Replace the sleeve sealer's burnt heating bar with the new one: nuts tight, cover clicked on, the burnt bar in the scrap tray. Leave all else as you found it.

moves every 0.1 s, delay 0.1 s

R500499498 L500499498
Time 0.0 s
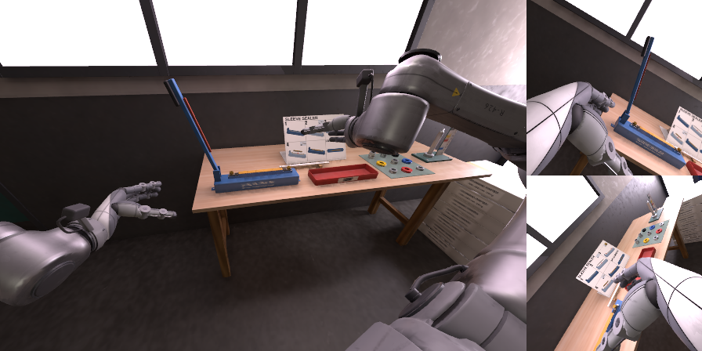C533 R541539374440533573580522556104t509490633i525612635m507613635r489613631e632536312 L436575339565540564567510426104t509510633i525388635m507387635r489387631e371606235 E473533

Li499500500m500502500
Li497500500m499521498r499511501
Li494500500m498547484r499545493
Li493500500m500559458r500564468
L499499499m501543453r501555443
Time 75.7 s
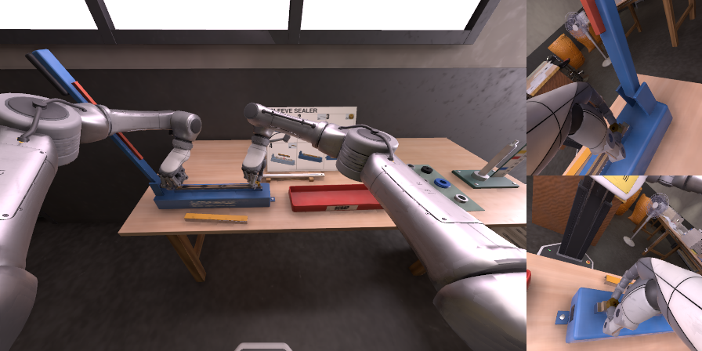C540 R495613375500600500456500410005t517536622i519567624m507548568r489547560e562554336 L420614371501600500545499589006t517465623i518435624m507452568r489453560e401533322 E500540

R502499499500525500500t500499500i500500499 L501499498500525500500t500500499i500499499
R502499499500534501500i500501500e537500497 L501499499500534501500t500500499i500499500
R502499499500543501500t499495500i500504500m500500501 L501498499501543501500t499504500i499495500m500500501
R502499499500551501500i499504500m500499506r500498505 L501498498501550500500t499505500i499494500m500501506r500502505
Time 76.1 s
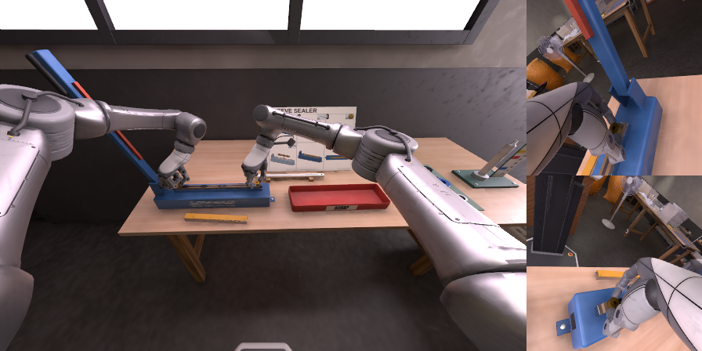C540 R495613376501600501424501435008t517535622i520569624m507548568r489547560e577553334 L420614371501600500577499563008t517467622i518433624m507452568r489453560e400527320 E500540

R502498498500552502500i498504499e548483489 L500497498500551500500i499494500
R501498498501547502500i498501499m500500506r500499506e534470490 L500498499500546501500t500501500i500498500m500500507r500501506
R500499498501543501500t500499500m500500506r500499506 L500499499501541500500m500500506r500501506
R500499498501540502500i500499500m500500506r500499505 L499499499501539500500m500500506r500501505
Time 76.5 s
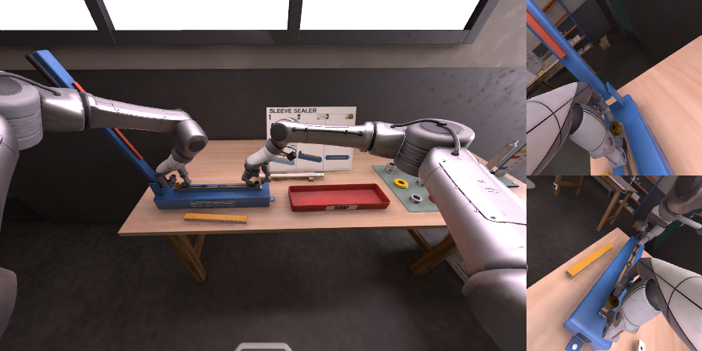C540 R496613376502600500400502502014t516530622i518573623m507548574r489545566e592541331 L420614371501600500600499496015t516471622i518427624m507453575r489455566e393520314 E500540

R499499496501537502500r500499504e515498494 L499499499500537500500i500501500r500502504
R499499495500536502500r500499502e514531496 L500499499500536500500e483491483
R500500497500541502500e509548498 L501499499501540500500e491495489
R501500499501550501500 L500498500501548499500r500500501e470496471
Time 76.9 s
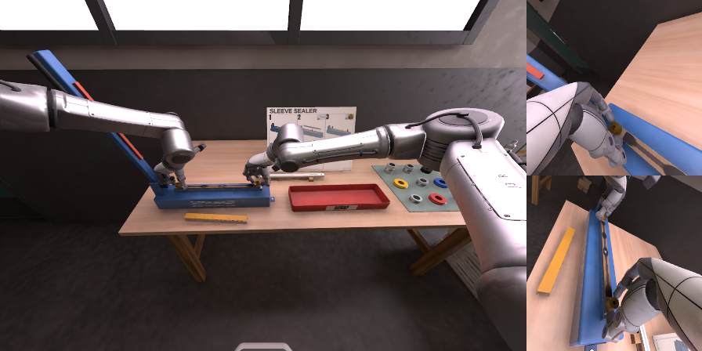C540 R496613375502600499416502555014t516530622i518572623m507547579r489544571e598548329 L420614371500600499582499443014t516470622i518428624m507453580r489457571e386515307 E500540

R500499498502556501500 L499498499500554498500
R497498497502555501500 L497499498500553499500
R497497498501549500500 L498499499501548499500e476502473
R499499498500539500500e464505510 L500499499501539498500
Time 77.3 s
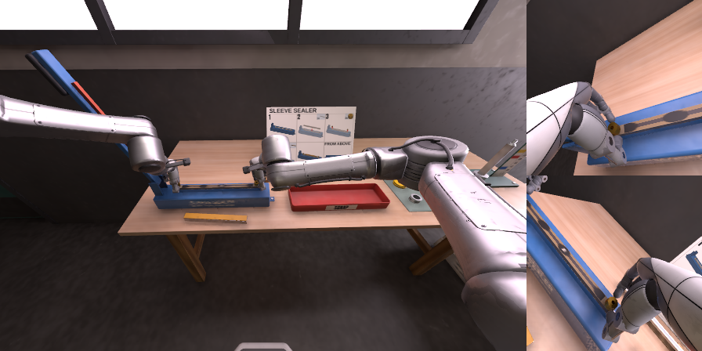C540 R496613375500600500480500598014t516530622i518572623m507547580r489543571e588558332 L420614371499600498519498402014t516470622i518428624m507453580r489457572e373516293 E500540

R501500498501530499500e470496508 L501498501501529498500
R502500498501520499500 L501498501501519498500
R501499498501512500500 L500498500501511498500
R500498498500505500500
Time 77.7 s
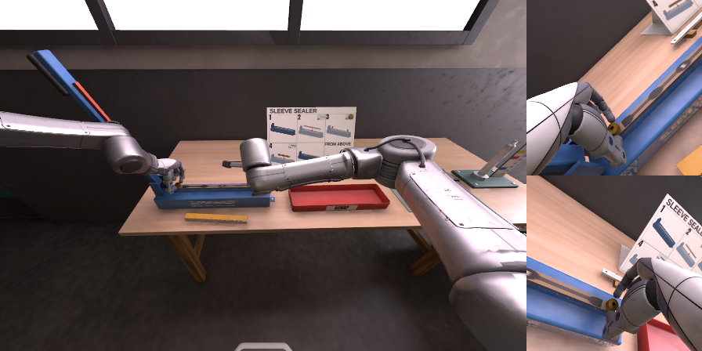C540 R496613375500600500517500599014t516530622i518572623m507547580r489543571e581557334 L420614371499600499481499402014t516470622i518428624m507453580r489457572e370517289 E500540

hold
hold
hold
hold
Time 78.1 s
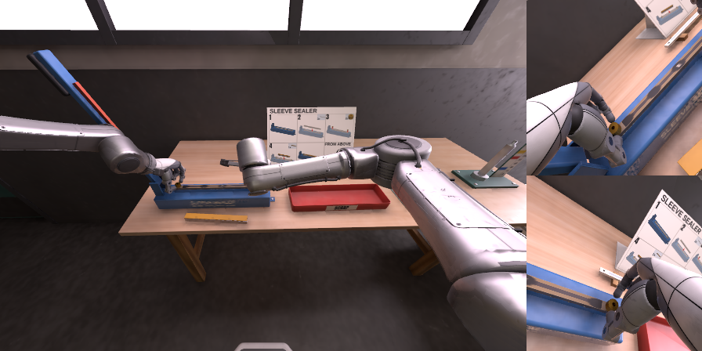C540 R496613374500600500521500598014t516530622i518572623m507547580r489543571e579557334 L420614372500600500478500403014t516470622i518428624m507453580r489457572e369517288 E500540

hold
R500500498
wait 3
Rt501503500i500497500 L501499499500499500500t500497500i500503500
R501499499500499500500t501505500i500496500 L501499499500498501500t501496500i501505500
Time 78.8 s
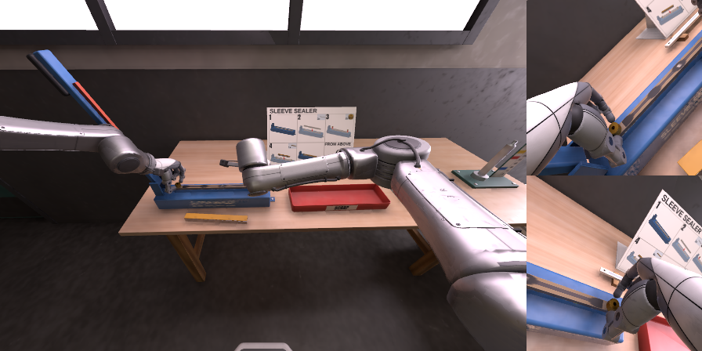C540 R496613374500600500521500598014t516530622i518572623m507547580r489543571e579557334 L420614372500600500478500402014t516470622i518428624m507453580r489457572e369517288 E500540

R501499499500498500500i500496500 L502499499500498501500t501496500
R501499499500497500500t501505500i501496500 L502498499500498500500t501496500i501505500
R501499499500496500500t500499500i501496500 L501498499500497500500t501496500i500505500
R501499499500495500500t500499500i501496500m499500501 L501499498500495500500t500499500i500502500
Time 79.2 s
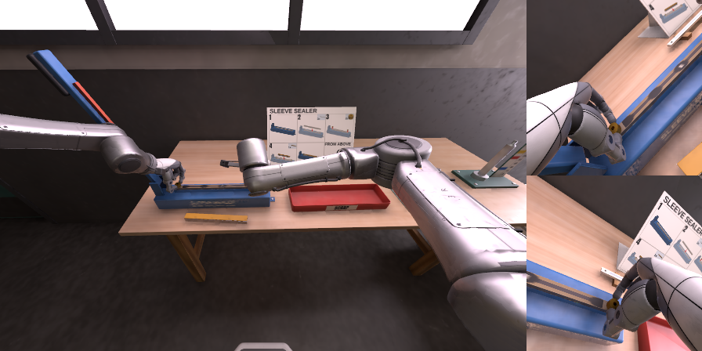C540 R496613374501600500518500598007t517534622i519567623m507547580r489543571e580557334 L420614372500600499481499402007t517466622i519433624m507453580r489457572e369517288 E500540

R502499499500489501500t500503499i500498499e511495498 L501499498500488500500t500495498i500505497m500500499r500500499
R501499499500481501500t501510498i501493497m500500498r500500498 L501499498500481501500t501490496i502511494m500500497r500500497
R501498499500472500500t502515495i502488494m500500496r500500497 L502499498500472501500t501485495i503515492
R502498499500464500500t501516494i502486493r500500497 L502498498500463501500t501487496m500500497r500500497
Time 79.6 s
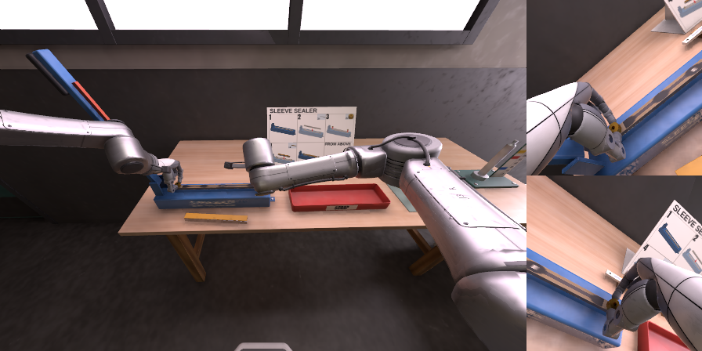C540 R496613374501600500496500600005t517535622i519566623m507547579r489543570e586555333 L420614371500600499503499400004t517464621i518434623m507453578r489457570e372515291 E500540

R502499500500455501500t501516494i502485493m500500497r500500497e532492490 L502498498500455501500t501487496m500500497r500500497e526498530
R502498500500449501500t501515495m500500497r500500497 L502498499500450501500t501487495i502515493m500500497r500500497
R502498500500451501500t501515495m500500497r500500497 L502498499500451501500t501487495m500500497r500500497
R501499499500456502500t501515495m500500497r500500497e507472497 L501498498499456501500t501487495m500500497r500499497e520504522
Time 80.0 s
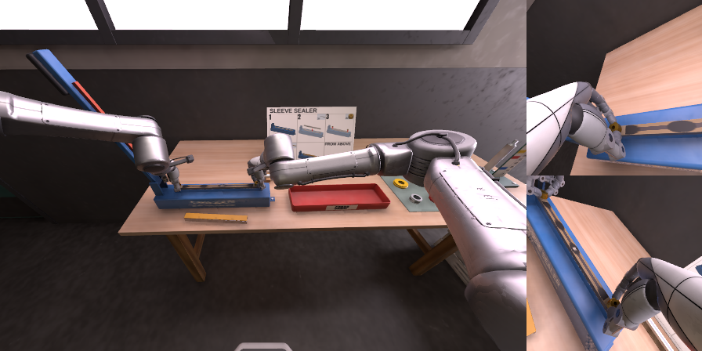C540 R496613375502600500434501575004t517537622i518565623m507547575r489543566e597549329 L420614371502600500565499424003t517463622i519435623m507453574r489457566e382516304 E500540

R501498499500458501500t501515495m500500497r500501497 L501498498499458501500t501487495m500500497r500499497e532505529
R502498500500460501500t501515495m500500497r500501497e490479503 L501499498499459502500t501487495m500500497r500499497
R501499501499461501500t501514495i503486493m500500497r500501497e487510506 L502498499499461502500t501486495m500500497r500499497
R501499500499460500500t501514495m500500497r500501498e485537507 L502499499500460501500t501486495m500499497
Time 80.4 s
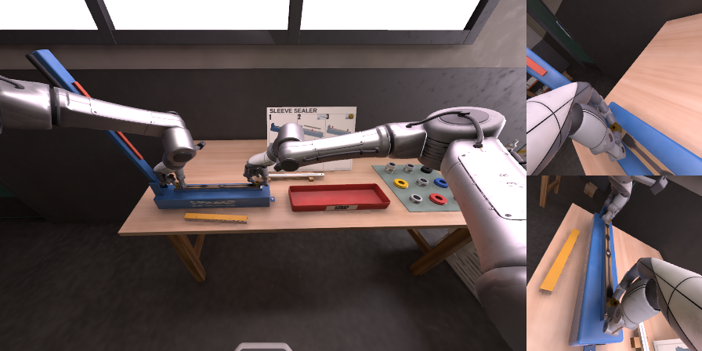C540 R496613375501600501403501524003t517537622i518566623m507547571r489544563e595542330 L420614371501600500597499476004t517464621i519435623m507453571r489455562e393518314 E500540

R501499499499454500500t501514495m500501498 L501499499500454500500t501486495r500499499
R500499499499449500500t500514495i502485493m500501498r500502499 L501499499500450500500t501486495i503514494m500499498r500498499
R499499498499449500500t500513495 L501499499499451500500t501486495
R500499498499452500500t500513496 L501499499500454500500t500486495
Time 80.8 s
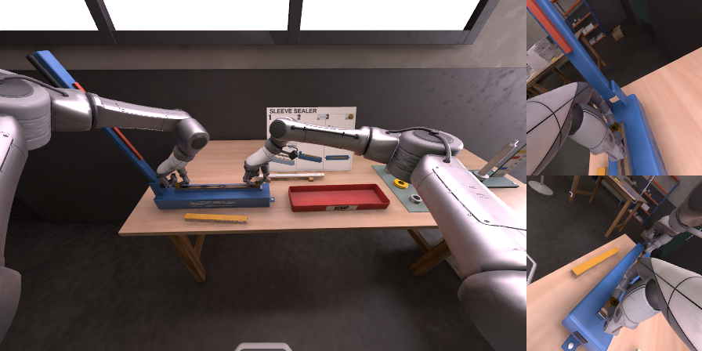C540 R495613376500600501410501457003t518538622i518566623m507548568r489546561e580555334 L420614371501600500590499544004t517464622i519435623m507452568r489454560e400527320 E500540

R500499498499459500500t500513496e446501508 L501499499500460500500t500486495
R500499497499466499500t500513495 L501499499500467500500t501486495
R501499498500474499500t500513495e459495503 L501499499500475500500t501486495
R501499498500481499500t500513495 L500499499500483500500t501486495
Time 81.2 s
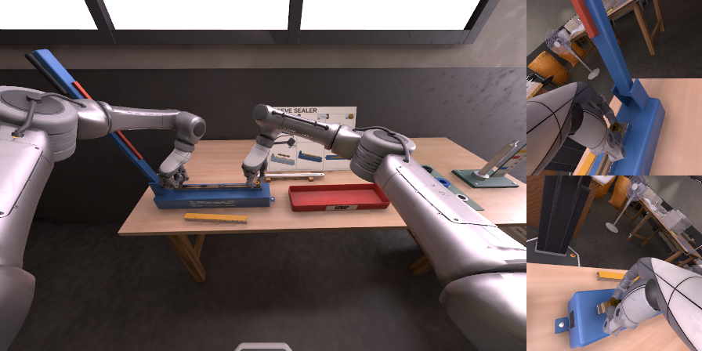C540 R494613375499600500448500415004t518537622i518566623m507548568r489547560e563554336 L420614371500600500552500585004t517464622i520435623m507452567r489453560e401533322 E500540

R501499498500490499500t500513495 L501499498500492500500t501486495
Rt500513495 Lt501486495
R502499498t500514495 Lt501486495
Rt500514495 L500499499501500500500t501486495
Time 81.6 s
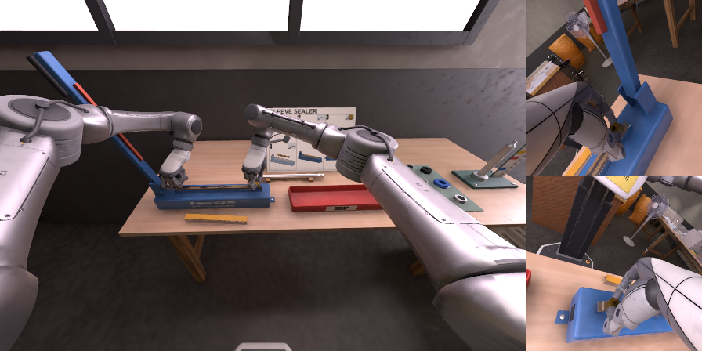C540 R494614375499600500458500409004t518537622i518566623m507548568r489547560e560554336 L420615371500600500542500591004t517464622i520435623m507452567r489453560e401535322 E500540

Rt500514495 Lt501486495
Rt500514495 Lt501486495
Rt500510497i502489495 Lt501490497i501509496
R501499498500502500500t500503499i501497499 L501499498500502500500t500497499i500503499
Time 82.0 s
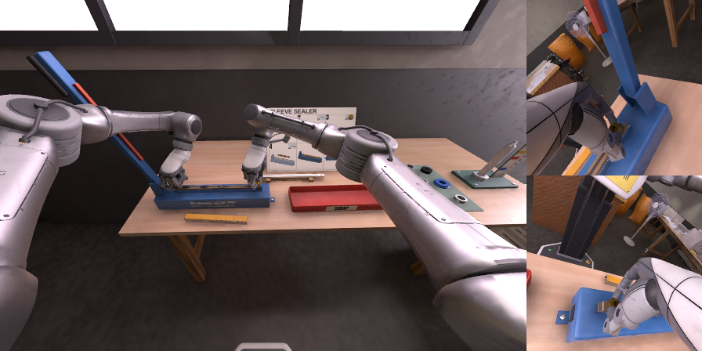C540 R494614375499600500458500409004t517537622i518566623m507548568r489547560e559554336 L420615371500600501542499591004t517464622i520435623m507452567r489453560e400535322 E500540

R501499499500505500500t500499500i500501500 L501499498500506500500t500501500i500499500
R502499499500512500500 L500499498500512500500
R502499499500520500500t500499500 L500499499500520500500i500499500
R502499498501530500500i500501500e534499498 L501499499500530500500t500500499i500499500
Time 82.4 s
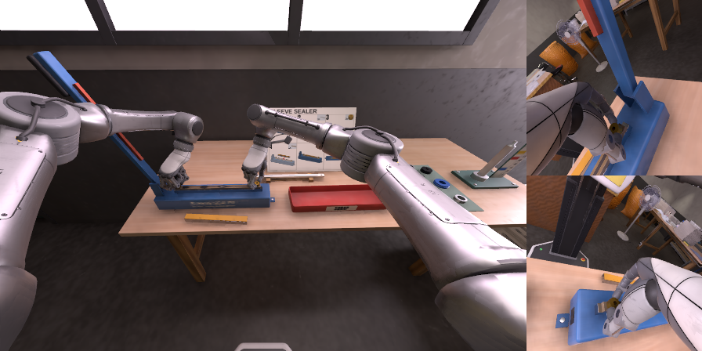C540 R495614375500600500447500415006t517535622i518568624m507548568r489547560e563554336 L420615371501600500554499584007t517466622i520434624m507452567r489453560e401534322 E500540

R502499499501540501500t499497500i499503500 L501499498500539500500t500503500i500497500
R502498499500548501500t499494500i499505500m500499504r500498503e551493492 L501498498501548500500t499505500i499494500m500501504r500502504e497480494
R502498499500552501500t499495500m500498507r500497507 L501497498501552500500t499505501i498495500m500502507r500501505
R501498498501549502500i500502500m500499509r500497507e539475489 L501498497500548500500t500502500i499497500m500502508r500501506
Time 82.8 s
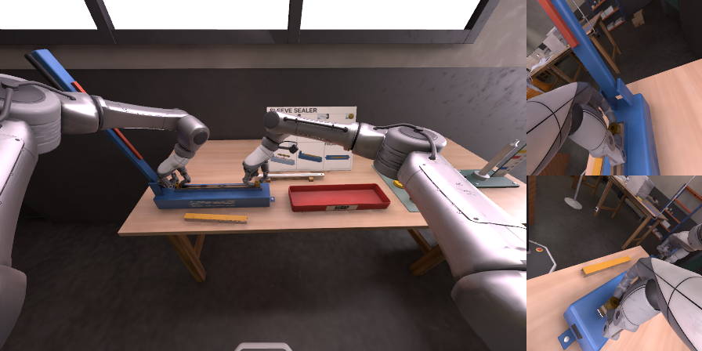C540 R495613376502600500408502462012t516531622i518571624m507548569r489545562e581551334 L420614371501600500593499537012t516469622i520430624m507452569r489454562e399526319 E500540

R501498498501544502500m500500507r500499506 L500498498500543500500i499500500m500501508r500501506
R501498499501540501500i500499500m500500505r500500504e513465493 L499499499501540500500t500499500m500499506r500501505
R500500498501537501500m500500503r500500503e511481494 L500499500501537500500i499500500m500499504r500502504
R500500497501535501500m500500502r500500502e514515496 L500499499501535500500r500501503
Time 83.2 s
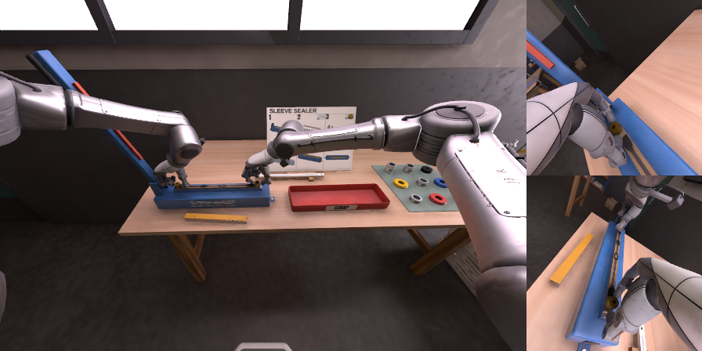C540 R496613376502600500405502531014t516529622i518572624m507547579r489543570e594536330 L420614371501600499594499467013t516470622i518428624m507453579r489456570e390518312 E500540

R500500497501536501500e514544498 L500499499500536500500
R501500498501545501500 L500499499500543500500
R501500499501554501500m500500501 L500498500501551499500e469496469
R499498499502555500500 L499498499501554499500
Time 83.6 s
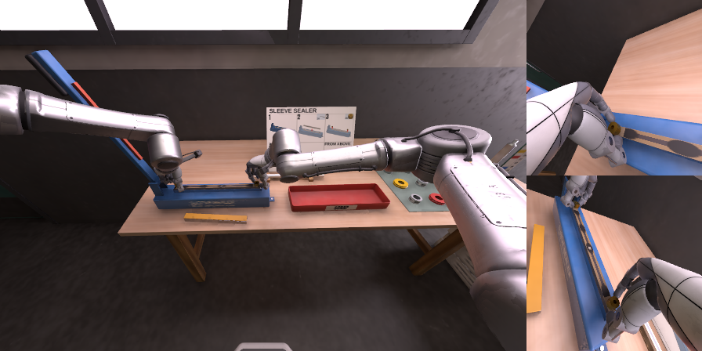C540 R496613375500600499444501583014t516529622i518572624m507547580r489543571e595552329 L419614371500600498555499416013t516470622i518428624m507453580r489456571e379515300 E500540

R498499498502552500500 L499499498501552499500
R499499498501544499500 L499499499500544498500
R500500499501535499500e466504509 L500498500500534498500
R501499500501525499500e473495507 L501498501501523498500
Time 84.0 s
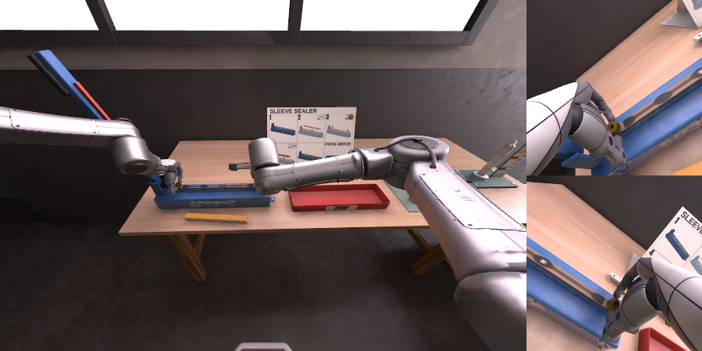C540 R496613374499600500507500600014t516529622i518572624m507547580r489543571e583557333 L420614371499600498491498400013t516470622i518428624m507453580r489456571e370516290 E500540

R502498499500516499500 L501498500501515498500
R502498498500508499500 L500499499500507499500
hold
hold
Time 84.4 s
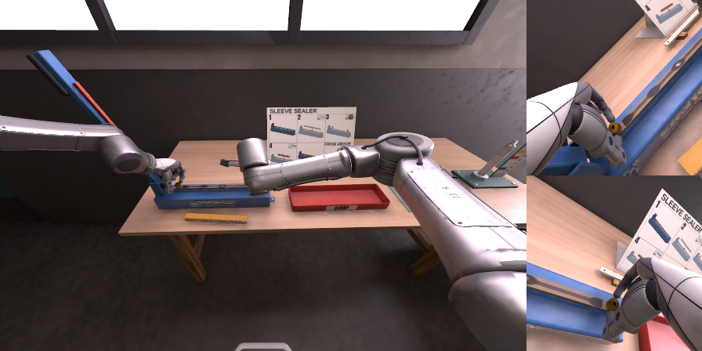C540 R496613374500600500521500598014t516529622i518572624m507547580r489543571e579556334 L420614371499600499477499403013t516470622i518428624m507453580r489456571e369518288 E500540

hold
hold
R501499499500499500500t500502500i500498500 L501498499501499500500t500499500i500501500
R501499499500498500500t501505500i501495500 L501498499501498500500t501495500i501505500
R501499500500498500500i501495500 L502498499500498500500
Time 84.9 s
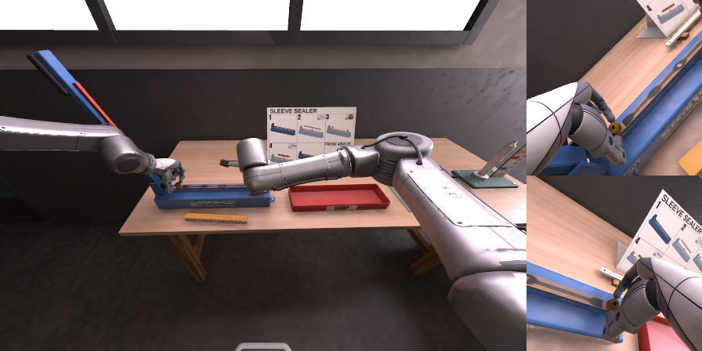C540 R496613374500600500520500598011t516531622i518570624m507547580r489543571e579555334 L420614372500600500479500402012t516469622i518429624m507453580r489456571e369518288 E500540

R501499500500498500500t501505500i501495500 L502499499500498500500t501495500i501505500
R501499499500497500500t500501500i500495500 L501499499500497500500t501495500i500505500
R501499499500494500500i500495500 L501499499500494500500t500499500i500501500
R501499499500488500500t500503499i500497499 L501499498500488500500t501494498i501506497m500500499r500500498e508495508
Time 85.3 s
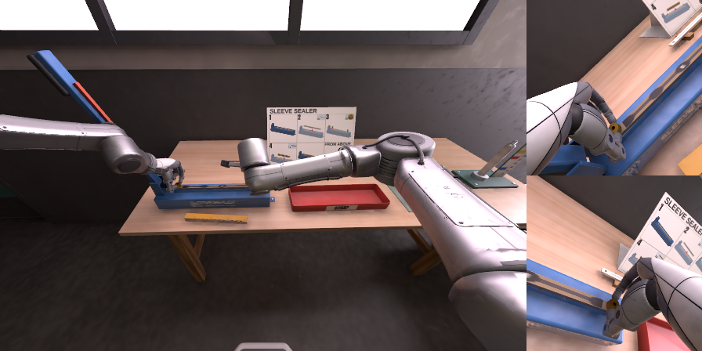C540 R496613374500600500516500599007t517533623i518566624m507547580r489543571e580555334 L420614372500600499483499401006t517465622i518433624m507453580r489456571e369517288 E500540

R501500499500481500500t501510497i502492496m500500498r500500498e517496496 L501500498500481500500t501489496i502512494m500500496r500500497
R502499499500472501500t502516495i503487493m500500496r500500497 L502499498500472501500t501485494i502515492r500500497
R502498499500464501500t502517494i503485492r500500497 L502498499500464501500t501486495m500500497r500500497
R502499500500456501500t501516494m500500496r500500497e530491490 L502499499500455501500t501486495i503515493m500500497r500500497e526498531
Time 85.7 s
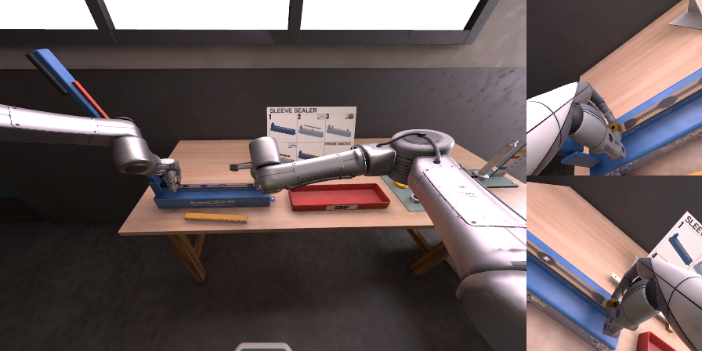C540 R496613375501600500475501597004t517536622i519565624m507547577r489544568e590553332 L420614371501600499524499403004t517463622i518434623m507453576r489456568e374515294 E500540

R501499499500450501500t501516495m500500497r500500497 L502499498499450501500t501486495m500500497r500500497
R501498499500450501500t501515495i502485493m500500497r500500497 L502498498499451501500t501486495m500500497r500500497
R501499499499454501500t501515495m500500497r500500497e506472497 L501499499500454501500t501486495m500500497r500499497
R501499499499457501500t501515495m500500497r500501497 L501499498500457501500t501486495i502514494m500500497r500499497
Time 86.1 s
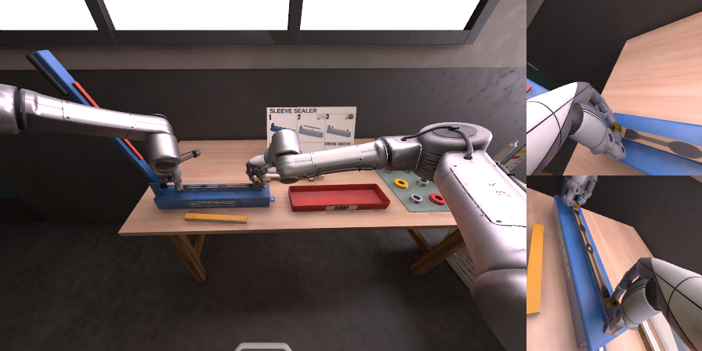C540 R496613375502600500422501563003t517536622i519565623m507547574r489544565e597548329 L419614371502600500577498436003t517463622i519435623m507453573r489456565e382515303 E500540

R502498500500460501500t501515495m500500497r500501497 L501499498499460501500t501485495m500500497r500499497
R501498501500463501500t501514495m500500497e489509505 L501499499499461501500t501485495m500500497e527511523
R501499500500461500500t501514495i503484492m500501497r500501498e486536508 L502499499499460501500t501485495m500499498r500499498
R501499499499454500500t501514495 L502499499499455501500t501485494m500499498
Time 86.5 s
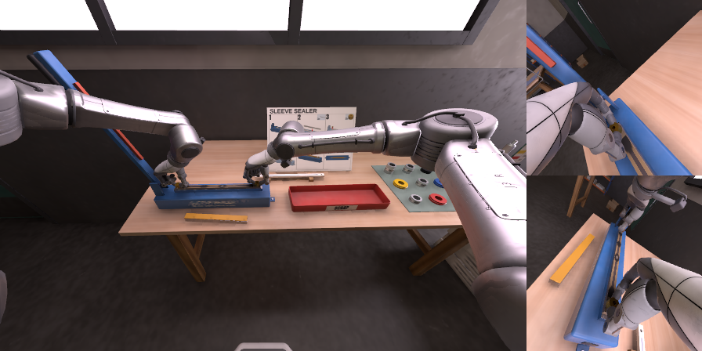C540 R496613376501600502400501501003t517537622i518565624m507547569r489545562e593546331 L420614371501600501600499499004t517464622i519435623m507453569r489455561e395520316 E500540

R501499499498449500500t501514495m500501499r500501499 L501499499499450500500t501485494m500499499r500498499
R500499498498449500500t500513495m500501499r499502499 L501499499499450500500t501485494
R500499498499453500500t500513495 L501499499500454500500t501485495
R501499498499459500500t500513495e447503507 L501499499500461500500t501485495
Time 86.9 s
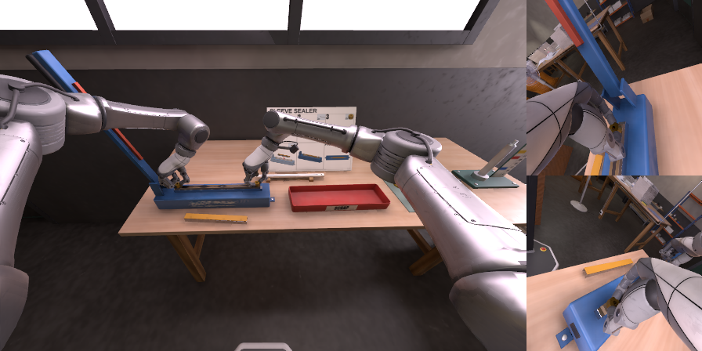C540 R495613376499600501419500441003t518537622i518566624m507548568r489546560e580554334 L420614371501600500580499559004t517464622i519435623m507452568r489453560e400527320 E500540

R501499498499466499500t500513495e450494505 L501499499500467500500t501485495
R502499498499474498500t500513496 L501499499500475500500t501485494
R502498498500482499500t500513496 L501499499500483500500t501485494
R502499498500490499500t500513496 L501499498500491500500t501485494e504503503
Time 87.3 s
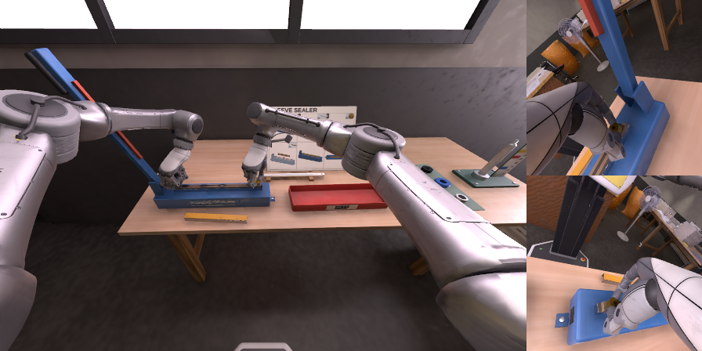C540 R495612375499600500456500410004t517537622i518566624m507549568r488547560e561553336 L421613371500600500544500590004t517464622i519435623m507452568r489453560e401534322 E500540

Rt500513495 L501499498t501485495
Rt500513495 Lt501485495
Rt500513495 Lt501485495
R502499499500501500500t500509497i502488495 L501499498501501500500t501489496i502509496
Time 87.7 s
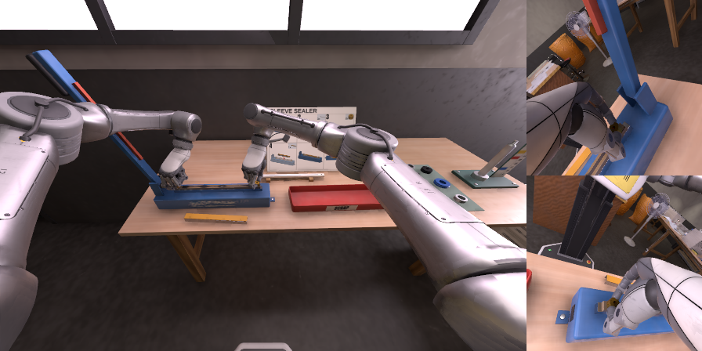C540 R494613375500600500459500409004t517537622i518566624m507549568r488547560e559553336 L420614371500600500542500591004t517464622i519435623m507452568r489453560e401534322 E500540

R502499499500502500500t500503499i501496498 L501499498501503500500t500497499i500503499
R502499499500505500500t500499500i500501500 L501499498500506500500t500501500i500499500
R502499499500512500500 L501499499500512500500
R502499498500521500500t500499500 L501499499500520500500i500499500
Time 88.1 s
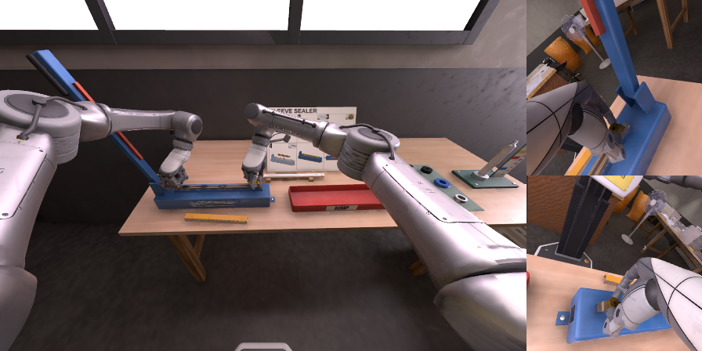C540 R495613376500600500451500413006t517536622i518568624m507549568r488547560e562553336 L420614371501600501551499586007t517466622i518434623m507452568r489453560e401532322 E500540

R502499498501531500500t500499500i500500499e535499498 L501499498500530500500t500501500i500499500
R502499499501540501500t500497500i500502500 L501499498500539500500t500503500i500497500
R502499499500548501500t499494500i499505499m500499504r500498504e552493491 L500498498501547500500t499505500i499495500m500501504r500502503
R502499499500552502500m500498507r501497507 L500497499501551500500m500502507r500501505
